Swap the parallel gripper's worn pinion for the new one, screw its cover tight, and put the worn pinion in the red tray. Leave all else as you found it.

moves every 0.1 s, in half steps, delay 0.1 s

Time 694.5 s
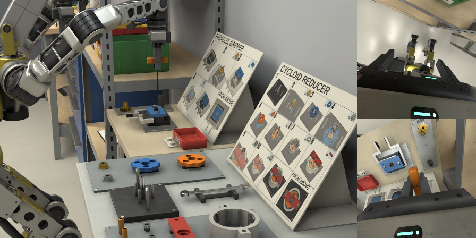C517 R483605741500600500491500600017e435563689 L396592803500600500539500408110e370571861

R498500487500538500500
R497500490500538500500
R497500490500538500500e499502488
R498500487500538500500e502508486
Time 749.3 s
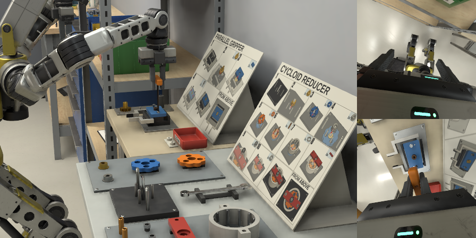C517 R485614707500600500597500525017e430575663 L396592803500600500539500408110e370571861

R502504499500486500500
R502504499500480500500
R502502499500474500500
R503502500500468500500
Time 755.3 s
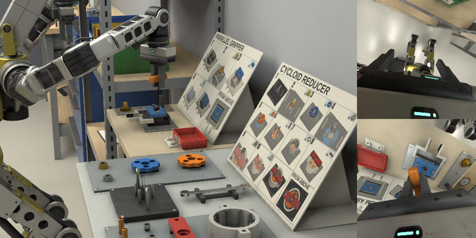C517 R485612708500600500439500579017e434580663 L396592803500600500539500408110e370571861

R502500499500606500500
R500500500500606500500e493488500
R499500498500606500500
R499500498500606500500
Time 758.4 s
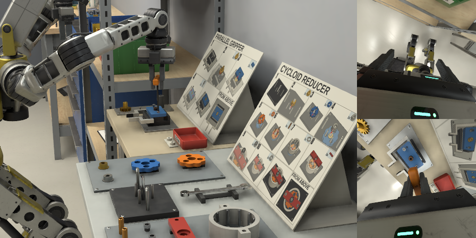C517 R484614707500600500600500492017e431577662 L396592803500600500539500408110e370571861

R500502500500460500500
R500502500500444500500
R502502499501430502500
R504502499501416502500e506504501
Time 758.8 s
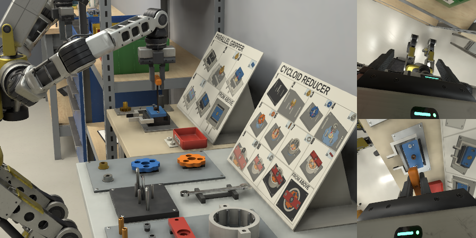C517 R485614707500600500594500533017e432578662 L396592803500600500539500408110e370571861

R503502500500406500500
R501502502499400498500
R504502502500398500500
R504502502500400500500
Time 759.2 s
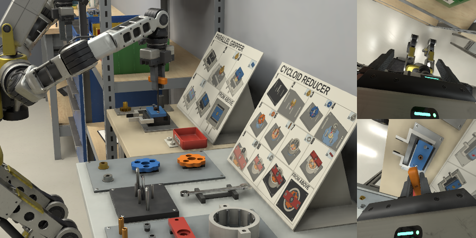C517 R485614707500600500555501584017e433579662 L396592803500600500539500408110e370571861

R503504500502400499500e502506499
R503502500502398499500
R503502500502398499500
R503502500502400499500
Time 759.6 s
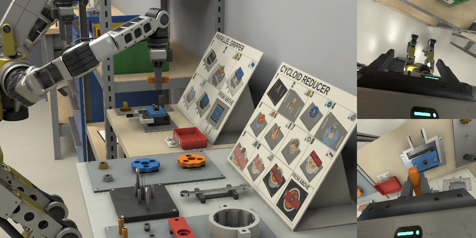C517 R485614708499600500481500598017e434581663 L396592803500600500539500408110e370571861

R503502500502400499500e502504499
R501502502500398497500
R501502502500398497500
R501502502500400500500
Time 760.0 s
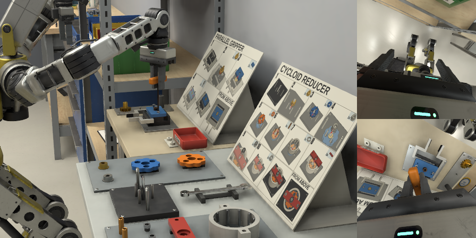C517 R485614708500600500412500548017e435583662 L396592803500600500539500408110e370571861

R501502502500400500500
R501502502502398499500e500504497
R501502502502398499500
R501502502502400499500
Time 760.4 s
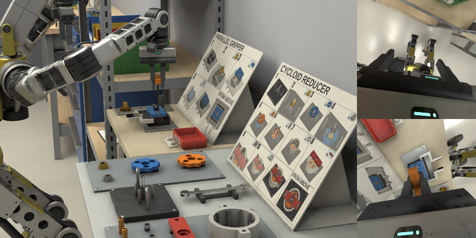C517 R485614708500600500402500483017e435584662 L396592802500600500539500408110e370571861

R500502500502400499500
R500502500502398499500e500504497
R501502502500398500500
R501502502500400500500
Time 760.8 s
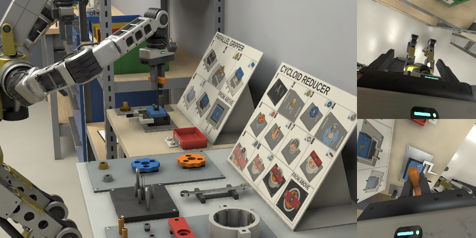C517 R485614708500600500450500413017e436585662 L396592802500600500539500408110e370571861

R500504500502402499500
R500504500502412499500
R501504502500424500500e499502498
R501504502500438500500
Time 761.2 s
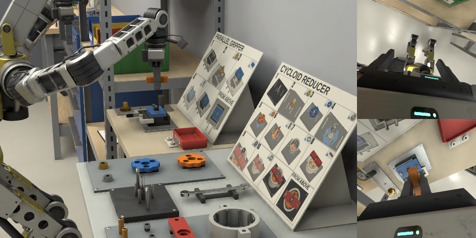C517 R484614708500600499515499401017e437587662 L396592803500600500539500408110e370571861

R500504500502450499500
R503504500503466500500
R503504500501482502500
R501504502500492500500
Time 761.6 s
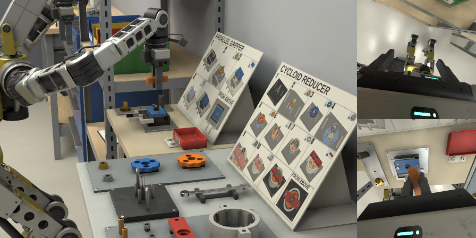C517 R484613708499600500541500409017e437587662 L396592803500600500539500408110e370571861

R501504502
hold
hold
R501500502
R501496502
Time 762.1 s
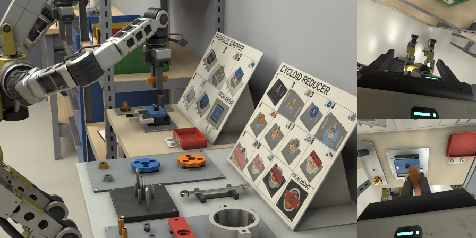C517 R484613708500600500542500409017e437587662 L396592803500600500539500408110e370571861

R501492502
R501490502
R501490502
hold
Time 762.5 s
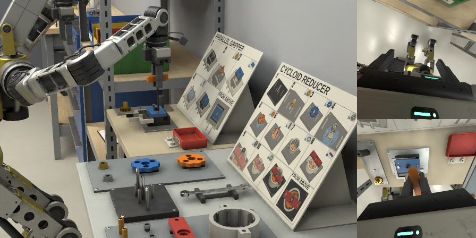C517 R485612708500600500542500409017e437587663 L396592803500600500539500408110e370571861

R500500500500506500500
R500500500500518500500
R500500500500540500500
R500500500500564500500e492486499
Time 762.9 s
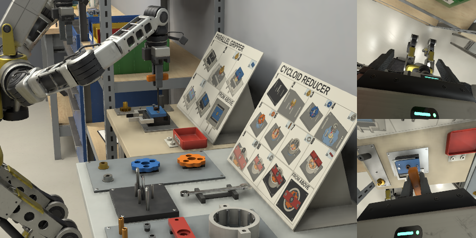C517 R485612708500600500527500404017e437586663 L396592803500600500539500408110e370571861

R500500500500586500500e487478499
R501500502500600500500
R501500502500604500500
R501500502500604500500e496490501
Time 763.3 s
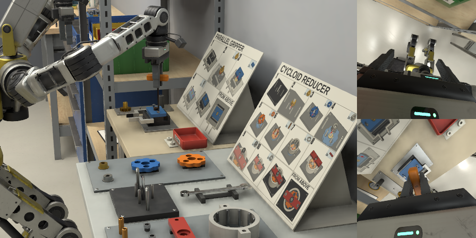C517 R485612708500600500456500410017e435583663 L396592803500600500539500408110e370571861

R500500500500606500500
R502498499500606500500
R502500499500606500500
R503500500500606500500e496492501
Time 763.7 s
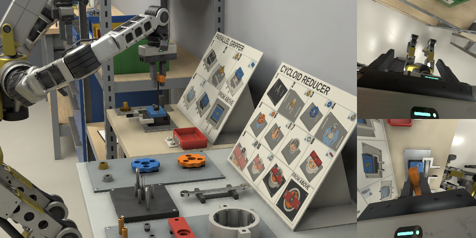C517 R485612708500600500408500460017e435582663 L396592803500600500539500408110e370571861

R502500499500606500500
R500500500500606500500
R500500497500606500500e492490499
R499500498499606498500
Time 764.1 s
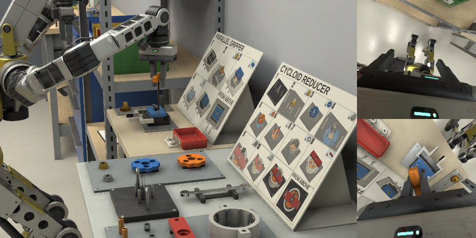C517 R485612708500600500412500548017e434580663 L396592803500600500539500408110e370571861

R500498500499606498500
R500500500500604500500
R500500500500606500500
R499500498500606500500
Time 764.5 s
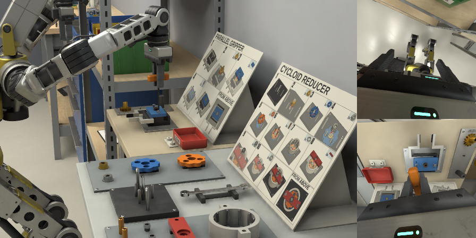C517 R485612708500600500475500597017e433579663 L396592803500600500539500408110e370571861

R499500498500606500500
R499500498500606500500e493488500
R499498498500606500500
R500498500500606500500
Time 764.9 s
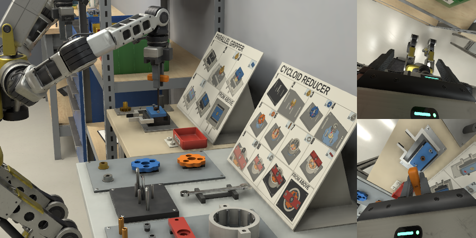C517 R485612707500600500553500585017e432577663 L396592803500600500539500408110e370571861

R500500500500606500500
R497500500500604500500e491486501
R497500500500594500500
R498500501500582500500
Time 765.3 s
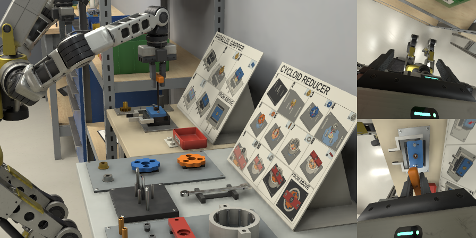C517 R485612707500600500597500524017e430574663 L396592803500600500539500408110e370571861

R498500501500564500500
R500500500500546500500e503508498
R500500500500526500500
hold
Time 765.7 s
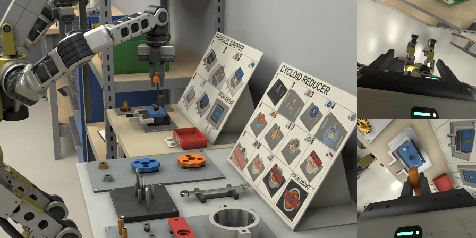C517 R485612707500600500599500487017e430575663 L396592803500600500539500408110e370571861

hold
hold
R502502499
hold
R500504500
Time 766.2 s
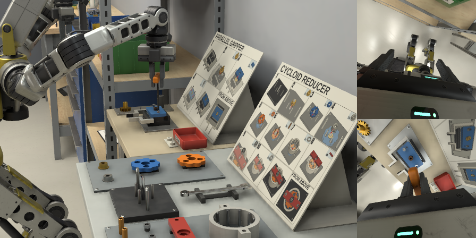C517 R485612707500600500599500487017e431575663 L396592803500600500539500408110e370571861

R500504500
R500504500
R500504500
R500504500
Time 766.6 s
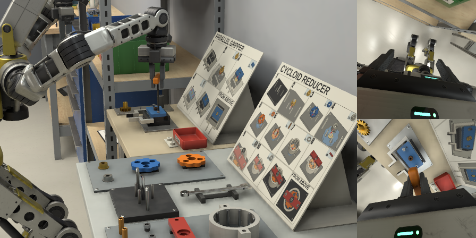C517 R485613707500600500599500487017e431575663 L396592803500600500539500408110e370571861

R500506500
hold
R500502500
hold
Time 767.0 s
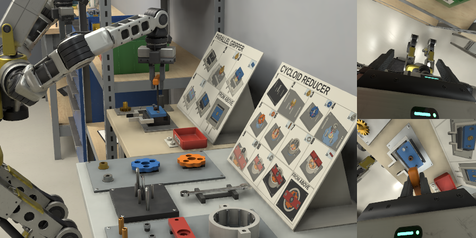C517 R484613707500600500599500487017e431576663 L396592803500600500539500408110e370571861

hold
R500502500500494500500
R500502500500486500500
R500502500500472500500
R500502500500458500500
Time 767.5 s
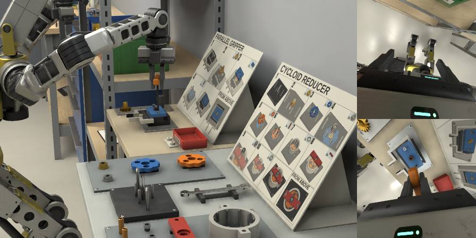C517 R484613707500600499600500499017e431576663 L396592803500600500539500408110e370571861

R503502500501444502500
R503502500501430502500
R500502500502416499500
R502502499502406499500e502508496
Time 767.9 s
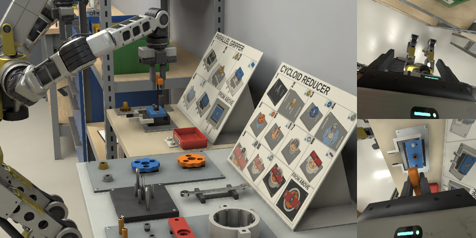C517 R485613707500600500587500549017e432578662 L396592803500600500539500408110e370571861

R503502500500400500500
R503502500500400500500
R503502500500400500500
R504502502500398500500e503506500
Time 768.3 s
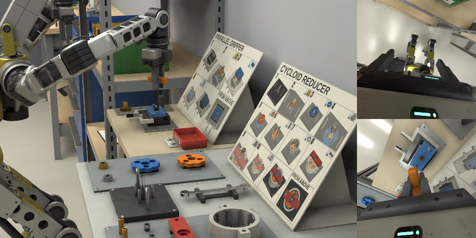C517 R485613707500600500529500596017e433580662 L396592803500600500539500408110e370571861

R504502502500398500500
R503502500502398499500
R501502502502400499500
R501502502502400499500e502504499
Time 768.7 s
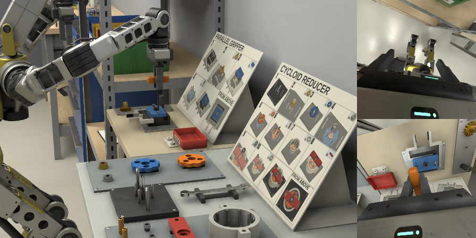C517 R485613708500600500454500589017e434582662 L396592803500600500539500408110e370571861

R501502502502398499500
R501502502502398499500
R501502502502398499500
R501502504500400500500
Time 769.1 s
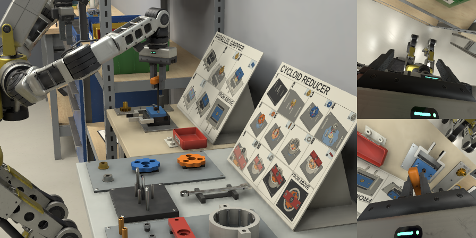C517 R485613708500600500405500530017e435583662 L396592803500600500539500408110e370571861

R501502504500400500500e499502498
R500502503502398499500
R500502503502398499500
R498502501502398499500
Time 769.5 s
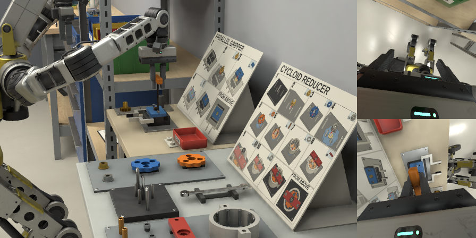C517 R485613708500600499411500455017e436584662 L396592802500600500539500408110e370571861

R500502500503398500500
R500504500503400500500e500504497
R500504503500400500500
R500504503500402500500
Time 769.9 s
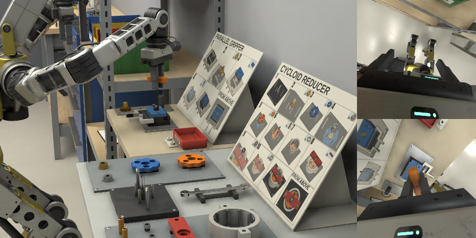C517 R484613708500600500458500409017e436585662 L396592803500600500539500408110e370571861

R501504502501412502500
R502504499503424500500
R502504499503438500500
R500504500502450499500e498500497
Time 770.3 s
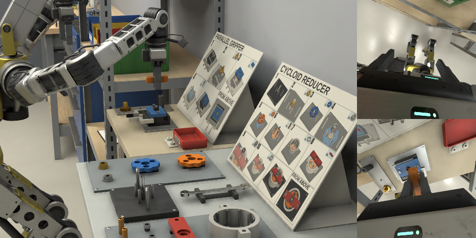C517 R484613708500600500520500402017e437587662 L396592803500600500539500408110e370571861

R501504502500466500500
R501504502500480500500
hold
hold
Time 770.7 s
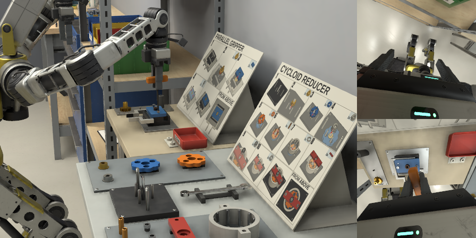C517 R484613708500600499542500409017e437587662 L396592803500600500539500408110e370571861

R500502500
R500498500
R500494500
R501490502
hold
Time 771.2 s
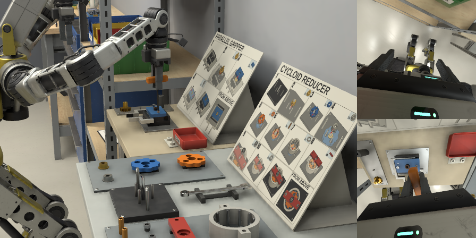C517 R484613708500600500542500409017e437586662 L396592803500600500539500408110e370571861

R500496500
R500498500500506500500
R500498500500518500500
R500500500500540500500
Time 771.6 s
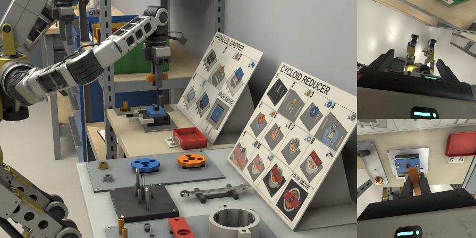C517 R484612708500600500539500408017e437586662 L396592802500600500539500408110e370571861

R500500500500564500500e492488499
R501500502500586500500e490480500
R501498502502600499500
R501500502500604500500
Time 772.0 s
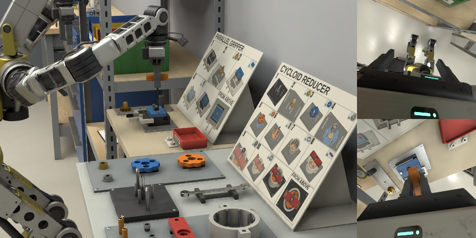C517 R484612708500600500495500400017e435584663 L396592803500600500539500408110e370571861

R501502502500604500500e494490502
R503500500500606500500
R502498499500606500500
R503500500500606500500
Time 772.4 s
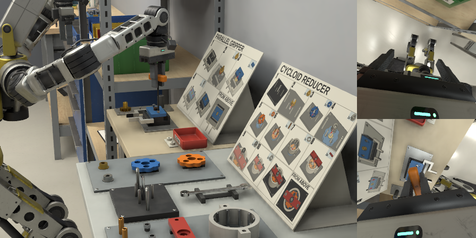C517 R485612708500600500418500442017e435582663 L396592803500600500539500408110e370571861

R503500500500606500500e496490501
R502498499500606500500
R502498499500606500500
R502500499500606500500e493490500
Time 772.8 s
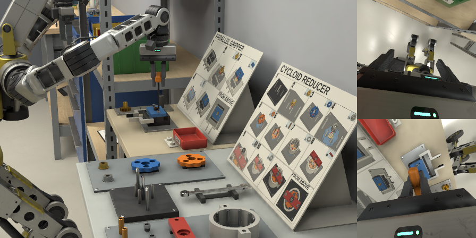C517 R485612708500600500402500520017e434580663 L396592803500600500539500408110e370571861

R500500500499606498500
R498500501499606498500
R500500497500606500500
R500500497500606500500
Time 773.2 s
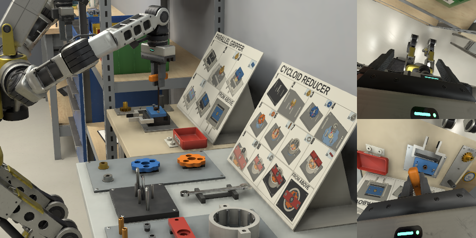C517 R485612708500600500439500579017e433578663 L396592803500600500539500408110e370571861

R499500498500606500500
R497500500500604500500
R499500498500604500500e492490499
R499500498500606500500
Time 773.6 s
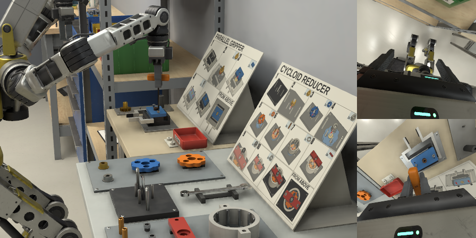C517 R485612707500600500525500597017e432577663 L396592803500600500539500408110e370571861

R497500500500606500500
R497500500500606500500
R498500501500604500500
R498500501500594500500
